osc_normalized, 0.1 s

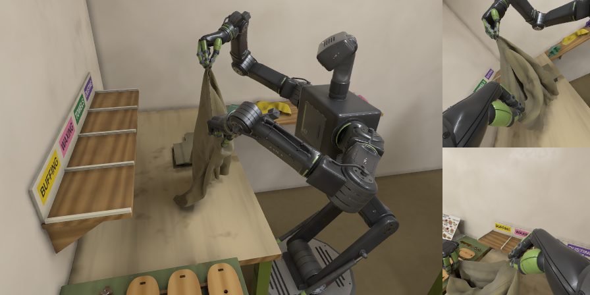R 474 -130 529, 24 57 -79, 94 6 34, 0, tips 14 39 126, 24 49 125, 7 52 128, -10 43 56, -22 42 51. L 471 124 353, 6 -29 -96, -22 93 -29, 0, tips 14 -42 124, 24 -47 125, 6 -49 125, -10 -43 56, -22 -42 51. Base. Camera 659 944 844, -18 -83 -52, -98 21 1

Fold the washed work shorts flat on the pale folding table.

[-0.002, -0.003, -0.006, 0.027, 0.015, 0.019, 0.99, 0.000, 0.000, 0.000, 0.000, 0.000, 0.000, 0.000, 0.000, 0.000, 0.000, 0.000, 0.000, 0.000, 0.000, 0.000, 0.000, 0.054, 0.080, 0.006, 0.001, 0.018, 1.00, 0.000, 0.000, 0.000, 0.000, 0.000, 0.000, 0.000, 0.000, 0.000, 0.000, 0.000, 0.000, 0.000, 0.000, 0.000, 0.000, 0.000, 0.000]
